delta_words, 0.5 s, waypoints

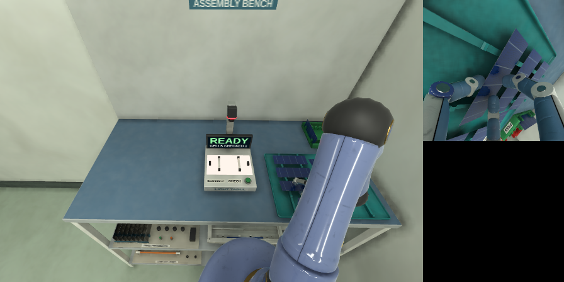R 375 703 420, -12 81 57, 2 -58 82, 28, tips 0 -22 147, 19 11 147, -19 11 146. Base. Head 0 46. Camera 736, 0 72 70, 100 0 0

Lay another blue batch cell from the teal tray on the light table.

R right 1 up 9 away 5 close 11t500506500i495497500m504498500 B500500500
